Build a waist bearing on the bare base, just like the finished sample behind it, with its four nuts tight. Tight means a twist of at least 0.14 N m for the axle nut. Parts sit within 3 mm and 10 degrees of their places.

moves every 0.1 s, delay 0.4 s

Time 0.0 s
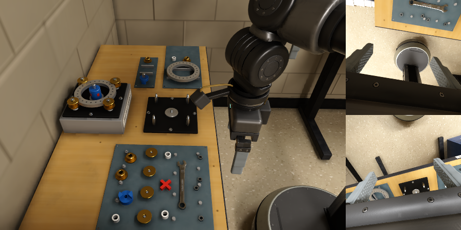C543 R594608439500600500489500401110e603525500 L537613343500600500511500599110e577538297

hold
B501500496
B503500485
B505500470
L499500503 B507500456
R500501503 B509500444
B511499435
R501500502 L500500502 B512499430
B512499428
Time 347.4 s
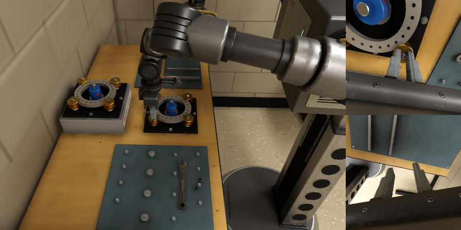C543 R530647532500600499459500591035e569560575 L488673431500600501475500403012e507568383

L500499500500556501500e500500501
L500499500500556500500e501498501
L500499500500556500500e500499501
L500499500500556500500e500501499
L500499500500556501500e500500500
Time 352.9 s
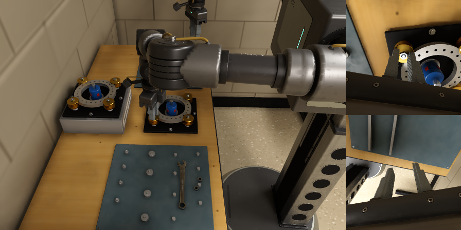C543 R530647532500600499459500591035e569560575 L488673431500600500536500593012e504582377

L500500500500522500500
L500499500500545500500
L500499500500555500500e501485504
Re501500500 L500499500500553501500
L500499500500542501500
L500499499499529501500
R501501500 L500500500500488500500
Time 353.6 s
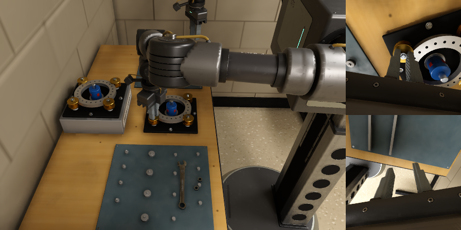C543 R530647532500600500459500591035e569560575 L488673431500600501570500572012e505579378

hold
hold
hold
hold
L500500500500502500500
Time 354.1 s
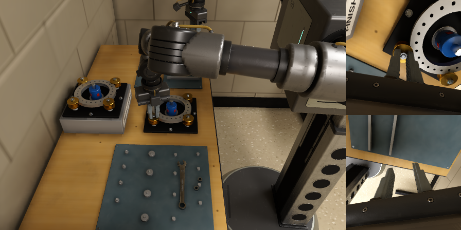C543 R530647532500600499459500591035e569560575 L488673431500600500590500544012e505577379

L500500500500505500500
L500500500500506500500
L500500500500506500500
L500500500500507500500
R500500499 L500500500500507500500
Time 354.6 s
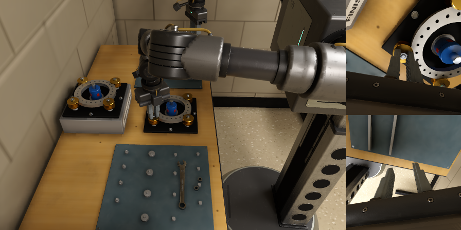C543 R530647532500600499459500591035e569560575 L488673431500600500590500543012e505577379

L500500500500505500500
L500500500500503500500
L500500499500503500500
hold
L500500499500503500500
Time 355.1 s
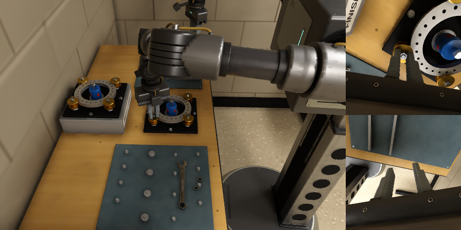C543 R530647532500600500459500591035e569560575 L488673431500600501594500534012e505577379

L500500499500503500500
L500500500500504500500
L500500500500506500500
L500500500500507500500
L500500500500507500500
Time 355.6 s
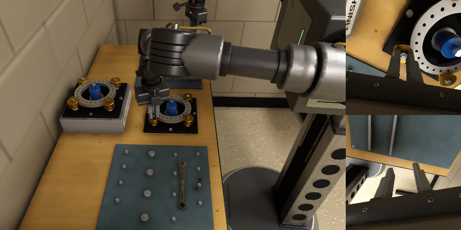C543 R530647532500600499459500591035e569560575 L488673431500600501595500531012e505577379

L500500500500506500500
L500500500500506500500
L500500500500505500500
L500500500500504500500
L500500500500503500500
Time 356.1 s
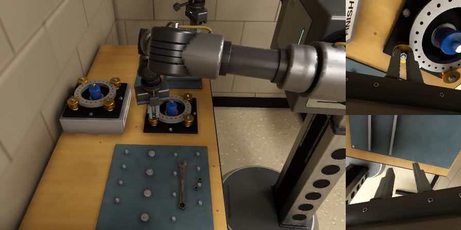C543 R530647532500600499459500591035e569560575 L488673431500600501598500521012e505576379

L500500500500503500500
L500500500500503500500
L500500500500503501500
L500500499500504501500e501495501
L500500499500506500500
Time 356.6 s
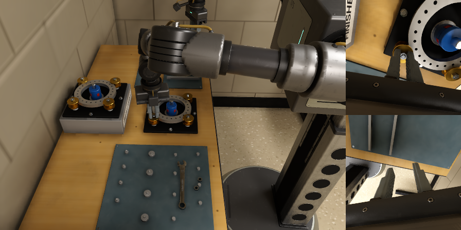C543 R530647532500600499459500591035e569560575 L488673431500600501599500516012e505576379

L500500499500507500500
L500500500500507500500
L500500499500507500500
L500500499500507500500
L500500499500507500500
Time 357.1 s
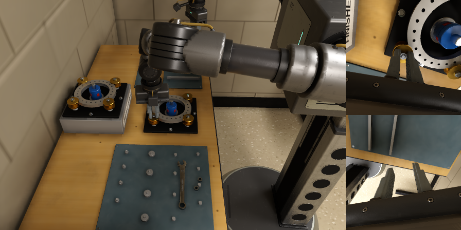C543 R530647532500600499459501591035e569560575 L488673431500600501600500508012e505574379

L500500499500507500500
L500500499500506500500
L500500499500507500500
L500500500500499500500
hold
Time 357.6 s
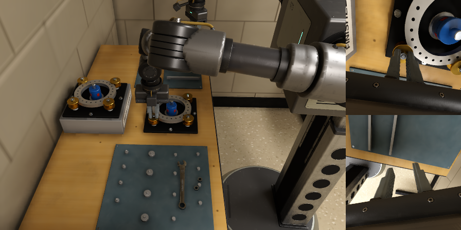C543 R530647532500600499459500591035e569560575 L488673431500600501600500497012e505574380

hold
hold
hold
L500500499500504500500
L500500499500509500500
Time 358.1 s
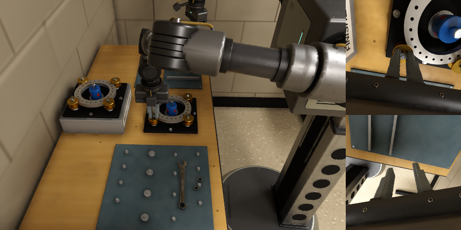C543 R530647532500600499459500591035e569560575 L488673431500600501600500496012e505574380

L500500499500512500500
L500500500500511500500
L500500500500507500500
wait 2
L500500500500501501514
L500500500500501501512
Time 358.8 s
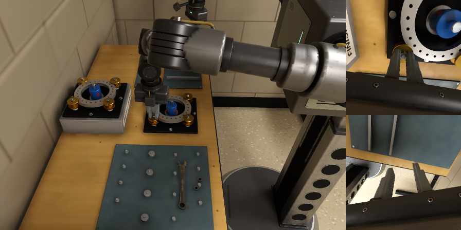C543 R530647532500600499459500591035e569560575 L488673431500600501599500483012e505573380

L500500500500501500500
hold
hold
hold
hold
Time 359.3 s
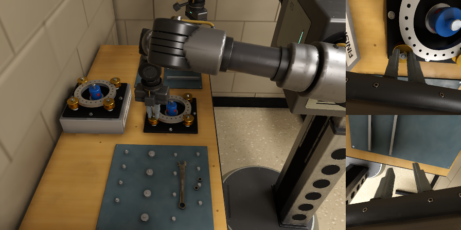C543 R530647532500600499459500591035e569560575 L488673431500600501598500481026e505573380

hold
L500492500
L501485499500501500500
L504483494
L507487488500501500500
L510492481
L514498477500501500500e498492478
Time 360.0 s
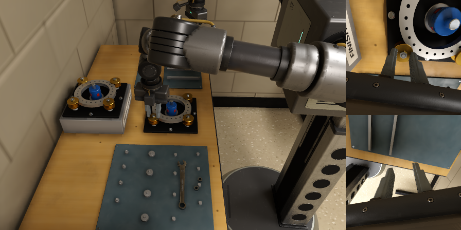C543 R530647532500600499459500591035e569560575 L488670431500600501598500480024e506571379

L517501473
L519502470500501500500
L521504466
L523502463
L525502461499501499500
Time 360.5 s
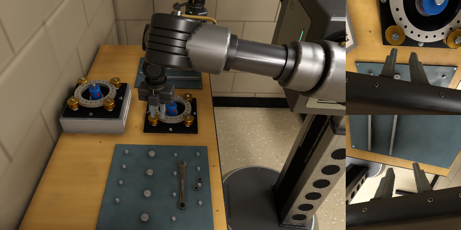C543 R530647532500600500459500591035e569559575 L494667422499600501598501479024e505566369

L525502460e505497465
L524502460500501500500
L524502459500501500500
L523502460
L522502462499501500500
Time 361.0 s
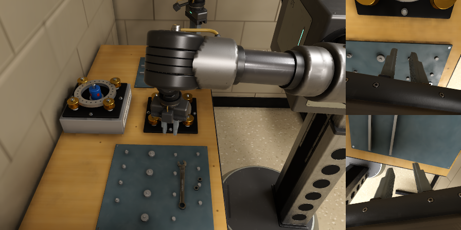C543 R530647532500600499459500591035e569560575 L505668402500600501597500477024e506566351

L521503465e510500470
L520504468500501500500
L518507472500501499500
L516510477e509514476
L513512481499501500500e507521479
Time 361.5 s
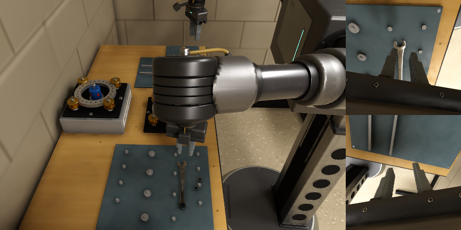C543 R530647532500600499459500591035e569560575 L517669382499600500597501476024e510566332

L510514485
L506516490500501500500
L503517495500501500500
L500510499
hold
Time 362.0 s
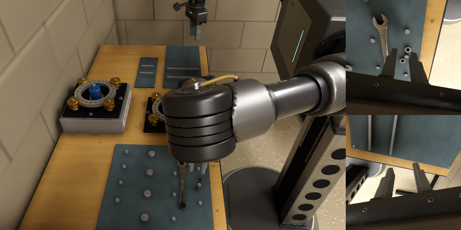C543 R530647532500600500459500591035e569560575 L524674371499600500597501474024e515574320

hold
hold
L501501501
L501502501500499500500
L502504502
L502504502500499500500
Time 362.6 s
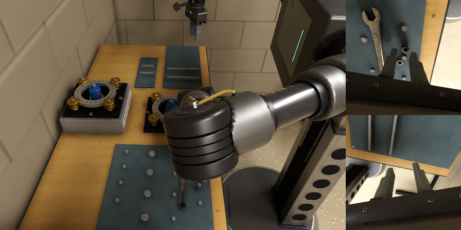C543 R530647532500600499459500591035e569560575 L525679369499600500596501473024e515578318

L503505502500499500500
L502505502500498500500
L501506501
L500505500500498500500
L500505500
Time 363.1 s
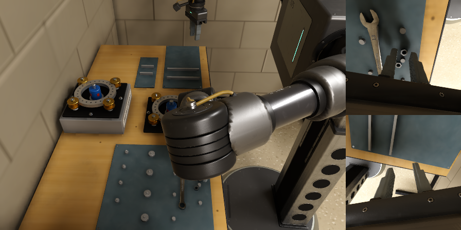C543 R530647532500600499459500591035e569560575 L526681370499600500597501475024e514580320

L500503500500499500500
L500502500
hold
hold
L500499500500500500476
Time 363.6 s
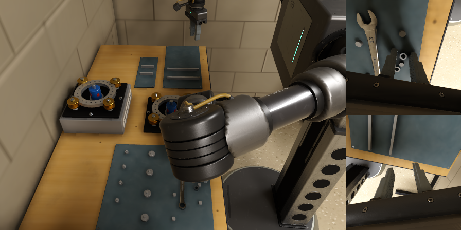C543 R530647532500600500459500591035e569560575 L526683371499600500597501477024e514582320

hold
hold
hold
hold
hold
hold
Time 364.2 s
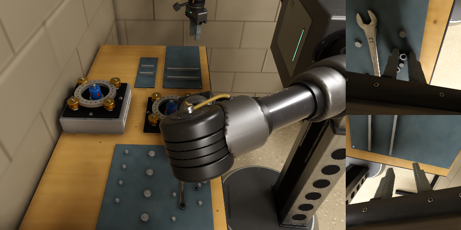C543 R530647532500600499459500591035e569560575 L526683371499600500597501478012e514582320

hold
L500493500500495500500
L500485500500490500500
L499481502500487500500
L497482505500487500500
L494484511500487500500
L491487517500487500500e492485519
L489491523500488500500
